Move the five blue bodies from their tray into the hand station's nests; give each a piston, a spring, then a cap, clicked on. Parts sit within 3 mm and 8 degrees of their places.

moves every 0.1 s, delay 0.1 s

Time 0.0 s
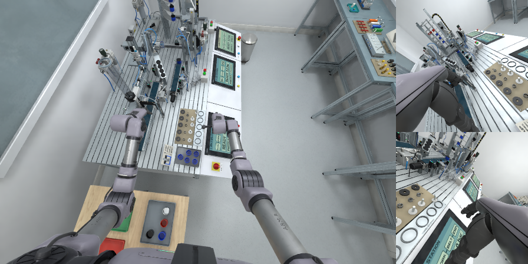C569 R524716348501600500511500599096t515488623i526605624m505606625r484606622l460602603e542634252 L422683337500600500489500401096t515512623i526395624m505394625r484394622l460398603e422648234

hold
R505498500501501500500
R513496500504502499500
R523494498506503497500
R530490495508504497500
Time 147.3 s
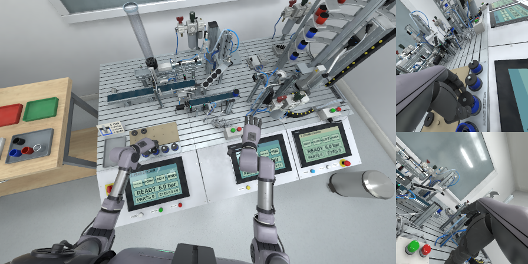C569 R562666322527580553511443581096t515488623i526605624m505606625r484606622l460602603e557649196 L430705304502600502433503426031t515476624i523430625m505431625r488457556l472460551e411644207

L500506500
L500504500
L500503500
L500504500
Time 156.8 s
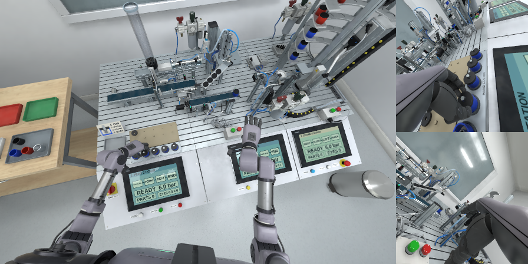C569 R562666322527580553511443581096t515488623i526605624m505606625r484606622l460602603e557649196 L415706300502600501433502426031t515477624i523430625m505431625r488457556l472460551e395637205

hold
hold
hold
L499502500
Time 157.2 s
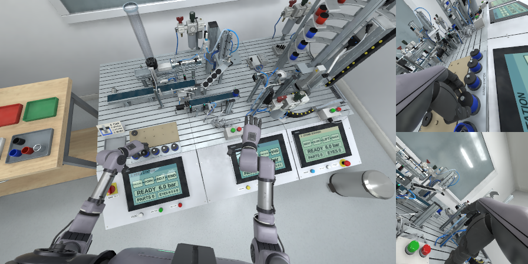C569 R562666322527580553511443581096t515488623i526605624m505606625r484606622l460602603e558649196 L415705300502600501433502426031t514477624i523430625m505431625r488457556l472460551e395637205

L498504500t501490498i500506499m500504498
L499504500t501497500i500502500m500502500
L499503500t500501500i500499500m500500501
Lm500499500
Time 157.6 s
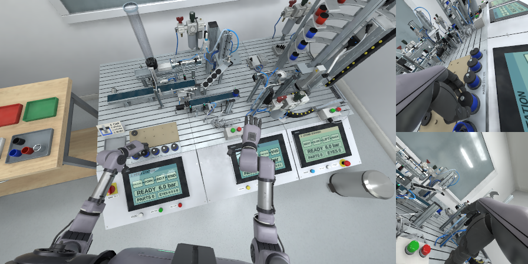C569 R562666322527580553511443581096t515488623i526605624m505606625r484606622l460602603e557649196 L415707300502600501433502426033t515477624i523429625m505430625r488457556l472460551e395637206

Lt500501500i500499500
Lt500501500m500499500
Lt500503500i500498500m500497500
Lt500506500i501494500m500492500r500501503l500501502
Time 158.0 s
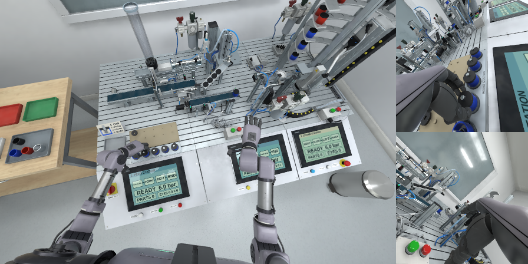C569 R562666322527580553511443581096t515488623i526605624m505606625r484606622l460602603e557649196 L415707300502600501433502426037t514479624i523427625m505428625r488457556l472460551e395637206

Li501493500m500494500r500501505l500501504
Li500497500r500501505l500501504
Lr500501505l500501505
L500497500t501502500i500499500m500498500r500501505l500501504
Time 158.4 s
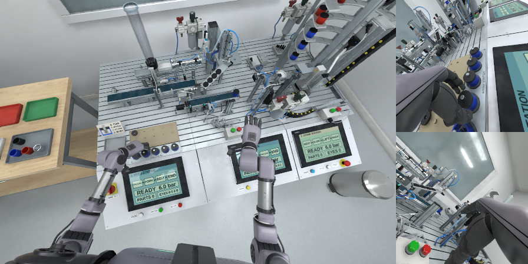C569 R562666322527580553511443581096t515488623i526605624m505606625r484606622l460602603e557649196 L415707300502600501433502426047t514484624i523422625m505422625r489459562l473462556e395637206

L500491500i500499500r500501504l500501503
L497487504
L491488514l500500501
L484491526
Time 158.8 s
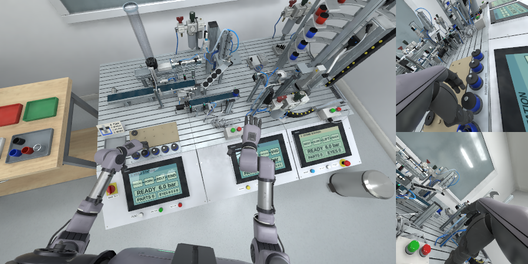C569 R562666322527580553511443581096t515488623i526605624m505606625r484606622l460602603e558649196 L413703303502600501433502426050t515485624i523421625m505420625r489460566l473462559e392635207

L477495536
L473498540
L471499543
L472500542
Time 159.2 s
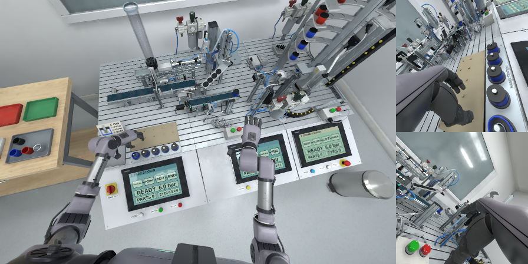C569 R562666322527580553511443581096t515488623i526605624m505606625r484606622l460602603e557649196 L402701320502600501433502426050t515486624i523421625m505420625r489460566l473462559e391635225

L475503538501500501500
L479506532
L485508523
L490508515
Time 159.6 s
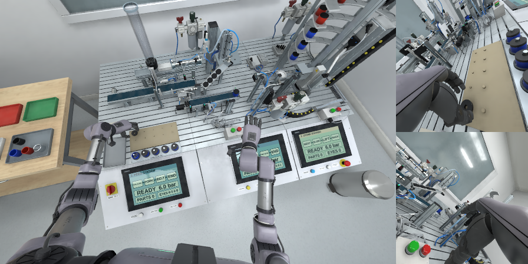C569 R562666322527580553511443581096t515488623i526605624m505606625r484606622l460602603e557649196 L393704334502600502433503426050t515486624i523421625m505420625r489460566l473462559e395633243

L495508507
L498506503
L500503500
L500501500500500500500
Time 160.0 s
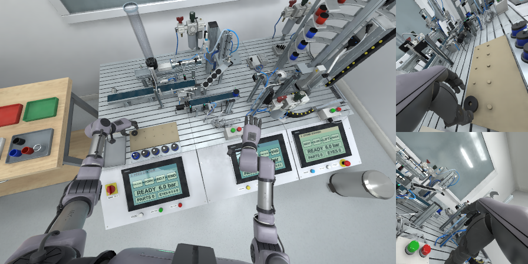C569 R562666322527580553511443581096t515488623i526605624m505606625r484606622l460602603e557649196 L392706336502600502433502426050t515486624i523421625m505420625r489460566l473462559e397632247

hold
hold
hold
L499507500
L499513500
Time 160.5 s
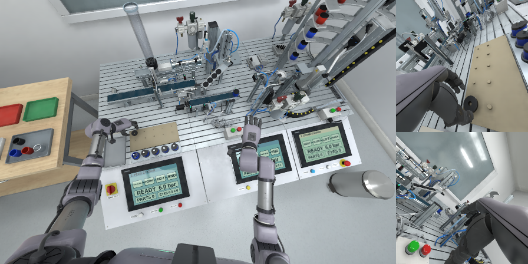C569 R562666322527580553511443581096t515488623i526605624m505606625r484606622l460602603e557649196 L392706336502600502432502426050t515486624i523421625m505420625r489460566l473462559e398632248

L500514500
L500512499t500498500i500502500m500502500
L500508500t500495500i499505500m500505500
L500504500m500505500
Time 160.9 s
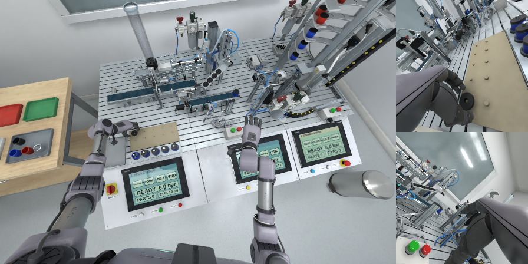C569 R562666322527580553511443581096t515488623i526605624m505606625r484606622l460602603e557649196 L391712335502600502433503426048t515485624i523422626m505422625r489460566l473462559e400631251

L500502500t500496500i500505500m500505500
Lt500496500i499505500m500505500
Lt500496500i500505500m500505500
Lt500496500
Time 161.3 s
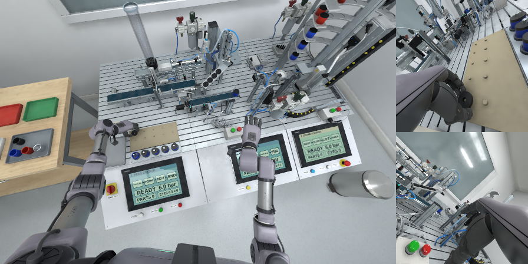C569 R562666322527580553511443581096t515488623i526605624m505606625r484606622l460602603e557649196 L391713335502600502432503426036t515479624i523429626m505429625r489460566l473462559e400631251

Lt500498500
Lt500493499i500504499m500503499r500500499l500500499
L500499500t501487497i499507498m500505498r500500497l500500497
L500493500t501486497m500506498
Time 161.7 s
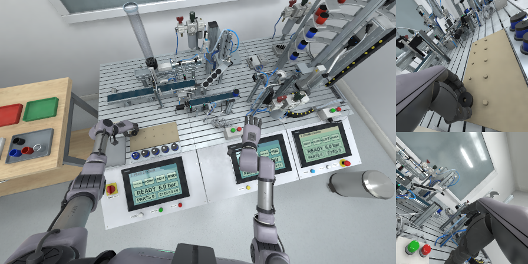C569 R562666322527580553511443581096t515488623i526605624m505606625r484606622l460602603e557649196 L391713336502600502433503426032t515478624i523430625m505431625r489460564l473462558e400631251

L500485499t501485497i499508498m500507498r500500497l500500498
L501477493t501486497i499509498r500500497l500500498
L503473485l500500498
L506476471r500500497l500500498
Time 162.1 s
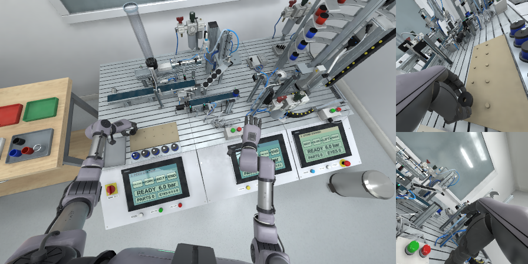C569 R562666322527580553511443581096t515488623i526605624m505606625r484606622l460602603e558649196 L392704333501600502433502426031t515477624i522431625m505431625r489460561l473462555e395632241

L509482459
L511491451r500499497l500499498
L512497450
L512500455
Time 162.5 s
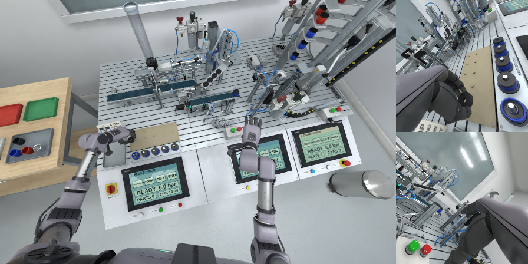C569 R562666322527580553511443581096t515488623i526605624m505606625r484606622l460602603e558649196 L396699314501600502433502426031t515477624i522431625m505431625r488459557l473461553e383629219

L510500459t502487497i499508498r500499499l500499498
L507501468
L505501477
L504502486
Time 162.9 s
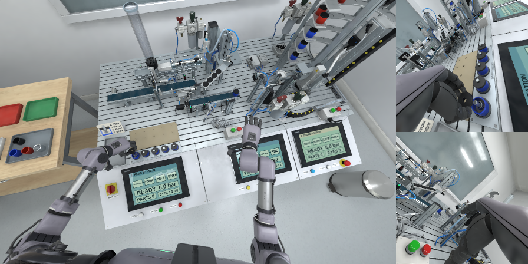C569 R562666322527580553511443581096t515488623i526605624m505606625r484606622l460602603e558649196 L400699299501600502433502426031t515477624i522431625m505432625r488458556l472461551e377623206

L502502492
Lt501485497r500499499l500499500
L500500499
hold
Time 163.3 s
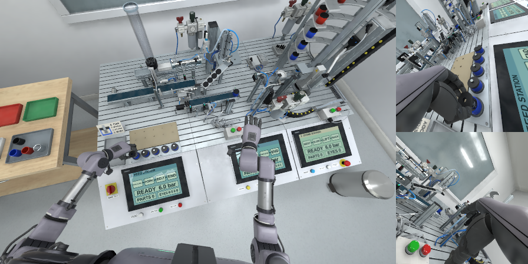C569 R562666322527580553511443581096t515488623i526605624m505606625r484606622l460602603e558649196 L400699297502600502433502426031t515477624i522431625m505431625r488457555l472460551e376622204

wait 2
L501503500t501487498i499507499m500505499
L501505500
L501506500t501488497
L500507501t501490498i500506499
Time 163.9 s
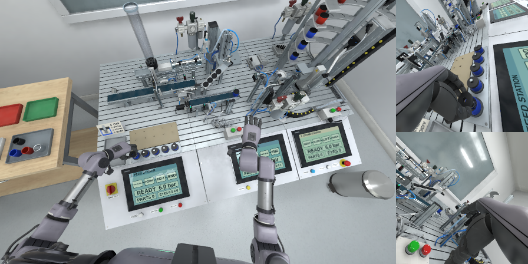C569 R562666322527580553511443581096t515488623i526605624m505606625r484606622l460602603e557649196 L401701297502600502433503426032t515477625i522430626m505431626r488457555l472460551e378623204

L500509500t501493499i500505499m500503499
L500510500t501494499i500504499r500500501
L500509500m500502499r500501502l500501501
L500507500t500494499r500501503l500501502
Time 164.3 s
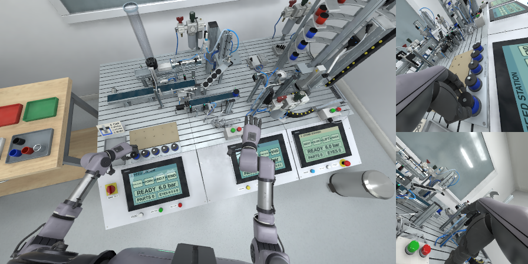C569 R562666322527580553511443581096t515488623i526605624m505606625r484606622l460602603e557649196 L400705297502600502432503426032t515478625i522431626m505431625r488457556l472460551e381626205

L500506500t500493498
L500504500t501491498i500505499m500504499
L500503500t501489498i500506499r500500499l500500499
L500504500t501486497i499507498m500506498r500499498
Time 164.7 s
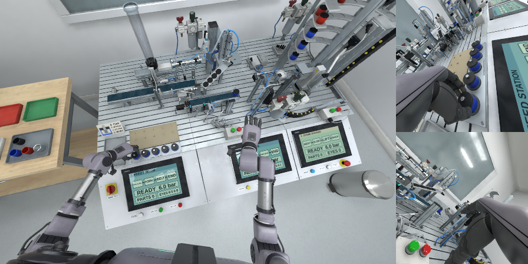C569 R562666322527580553511443581096t515488623i526605624m505606625r484606622l460602603e557649196 L400707297502600502432503426032t515478624i522431625m505431625r488458558l472461553e382628205

Lt501485497i499508498l500499499
L500502499l500499499
Lr500500499
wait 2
L500499499
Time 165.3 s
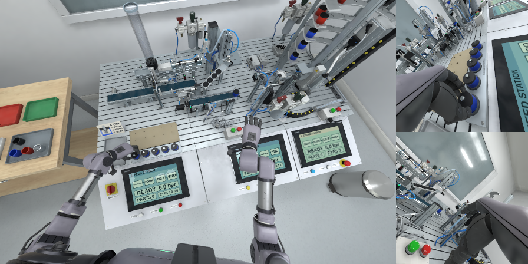C569 R562666322527580553511443581096t515488623i526605624m505606625r484606622l460602603e558649196 L400707297502600502432503426031t515478624i522431625m505432625r488457556l472460551e382628205

L500496499
L500496500
L500497500
L500498500
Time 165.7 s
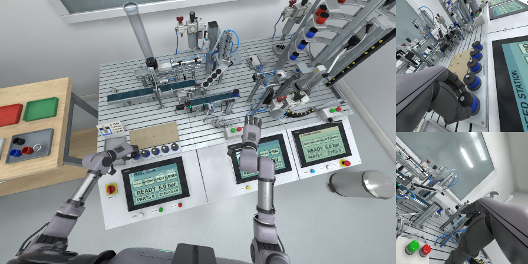C569 R562666322527580553511443581096t515488623i526605624m505606625r484606622l460602603e558649196 L400706297502600502433502426031t515478624i522431625m505432625r488457556l472460551e381627205

hold
hold
hold
L500502500
L500504500t502489498i500506499m500504499
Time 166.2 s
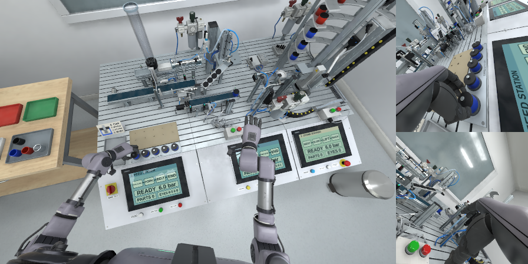C569 R562666322527580553511443581096t515488623i526605624m505606625r484606622l460602603e557649196 L400705297502600502432502426031t515478624i522431625m505432625r488457556l472460551e381627205

L500504500t501496500i500502500m500501500
L500503500t500501500i500499500m500499500
hold
Lt500501500i500499500m500499500
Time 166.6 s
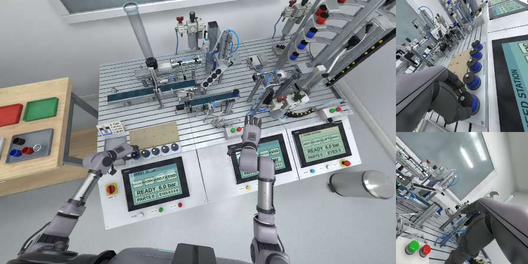C569 R562666322527580553511443581096t515488623i526605624m505606625r484606622l460602603e557649196 L400707297502600502432503426034t515479624i523429625m505430625r488457556l472460551e382628205

Li500499500m500499500
Lt500503500i500497500m500497500
Lt500506500i501494500m500492500r500501503l500501502
Lt500504500m500493500r500501505l500501504
Li500496500m500496500r500501505l500501504
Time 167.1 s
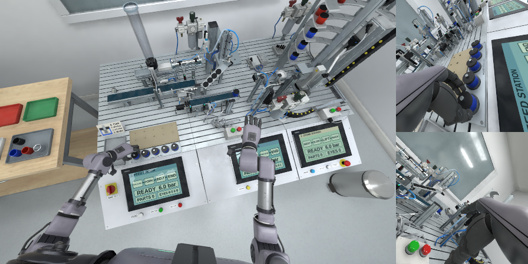C569 R562666322527580553511443581096t515488623i526605624m505606625r484606622l460602603e557649196 L400707297502600502433502426046t515484624i523424625m505423625r488458559l472461553e382628205

L500498500r500501505l500501505
L500492500t500504500i500496500m500497500r500501505
L500484500t500507500i501493500m500493500r500501504l500501503
L499476500t500510500i501491500m500490500l500501502
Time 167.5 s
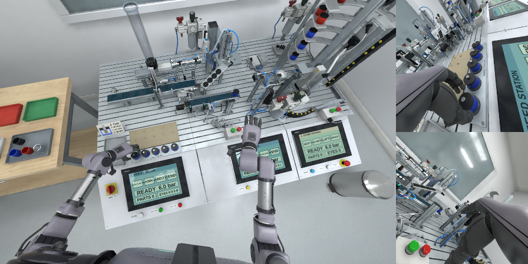C569 R562666322527580553511443581096t515488623i526605624m505606625r484606622l460602603e557649196 L400705297502600502433503426051t515486624i523420625m505420625r489459564l473462558e381627205

L499468500t500511500i501490500m500489500
L499461500i501493500
L500461500
L500468500
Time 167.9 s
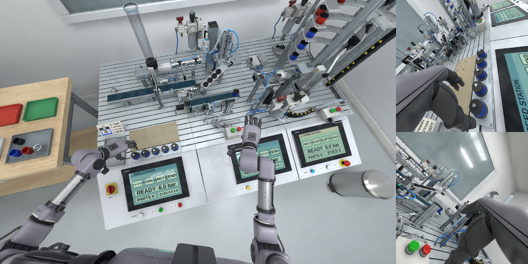C569 R562666322527580553511443581096t515488623i526605624m505606625r484606622l460602603e558649196 L400688297501600502433502426075t515498624i525409626m505408625r489460566l473462559e367610205

L501477500
L501486500
L501492500
L500497500
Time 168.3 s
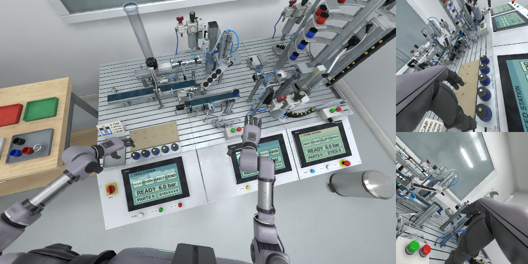C569 R562666322527580553511443581096t515488623i526605624m505606625r484606622l460602603e558649196 L400681297502600502433502426075t515499624i525409626m505408625r489460566l473462559e360598209

hold
hold
hold
hold
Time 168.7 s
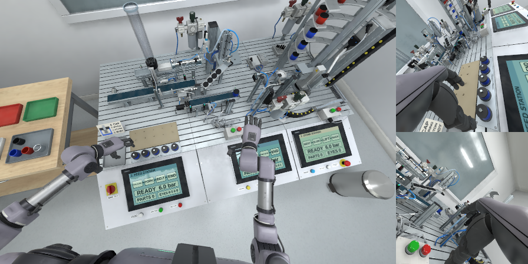C569 R562666322527580553511443581096t515488623i526605624m505606625r484606622l460602603e557649196 L400680297502600502432503426075t515499624i525409626m505408625r489460566l473462559e360598209

hold
hold
hold
hold
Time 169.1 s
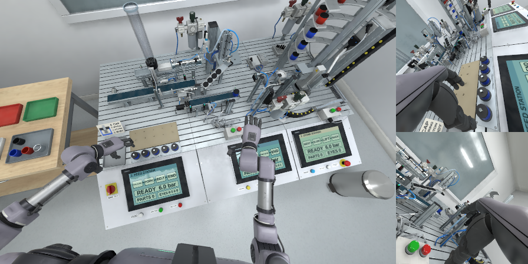C569 R562666322527580553511443581096t515488623i526605624m505606625r484606622l460602603e557649196 L400680297502600502432502426075t515499624i525409626m505408625r489460566l473462559e360598209

done
